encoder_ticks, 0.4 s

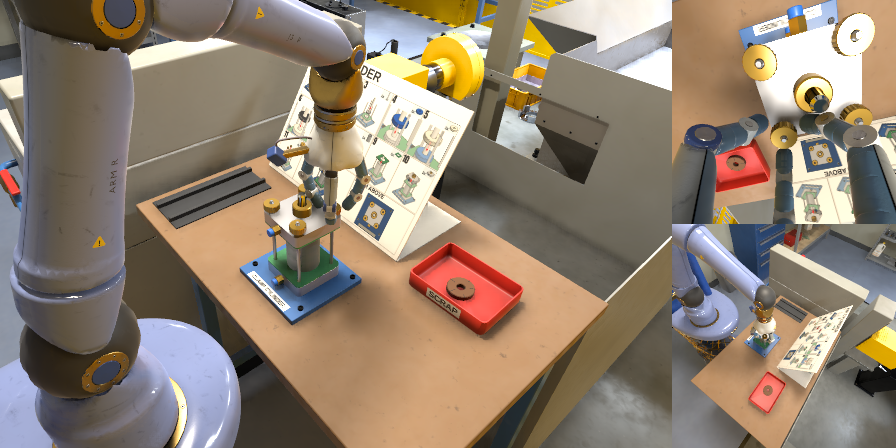R joints 1 11 4 107 -1 62 -35, 464 23 164, 0 0 -100, 78 63 0, 35, tips 0 -26 147, 22 13 147, -22 13 147. Torso joints 503. Base. Camera 1 -407 646, 57 52 -64, 69 -72 3
2057,2177,2098,3266,2039,2748,1652,35,0,-26,147,22,13,147,-22,13,147,503,0,0,2048

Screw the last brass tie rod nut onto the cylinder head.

2057,2177,2098,3266,2039,2749,1653,25,0,-20,147,18,10,147,-18,10,147,503,0,0,2048
